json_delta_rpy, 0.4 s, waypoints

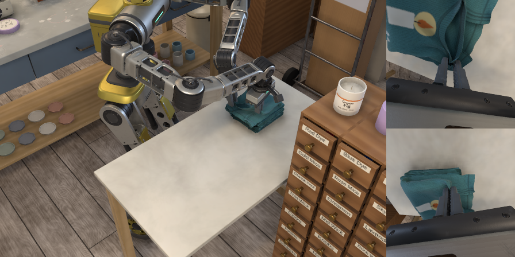R 501 -71 108, -2 16 -99, -39 -91 -15, 3. L 397 -32 88, 14 10 -99, -39 -91 -15, 13. Base. Camera 641 -1245 1139, -23 68 -70, 96 29 -2

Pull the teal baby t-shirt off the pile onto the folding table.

{"right": {"grip": 0.05}, "left": {"position": {"x": 1.7, "y": -2.2, "z": 0.1}, "rotation": {"roll": -0.2, "pitch": 0.5, "yaw": 0.0}, "grip": 0.06}}
